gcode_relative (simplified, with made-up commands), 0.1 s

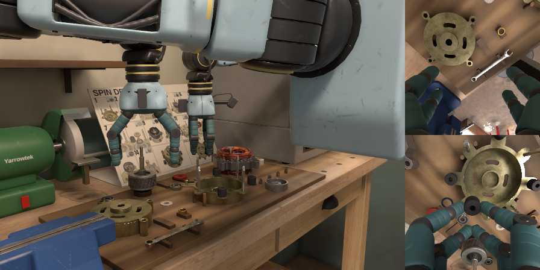R 460 -67 126, 0 -1 -100, -76 65 -1, 15, tips 19 -16 130, 19 16 130, -19 4 130, -19 -7 130. L 378 170 164, 0 0 -100, -66 -75 0, 87, tips 18 52 131, 19 -51 131, -19 -51 131, -19 51 131. Base. Camera -135 573 318, 67 -72 -18, -74 -68 0

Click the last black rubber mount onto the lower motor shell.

T1 G91 G1 X2.5 Y14.6 Z-11.4 A0.0 B0.0 C0.2 S0.3
T2 G91 G1 X0.0 Y0.0 Z0.0 A0.0 B0.0 C0.0 S87.2
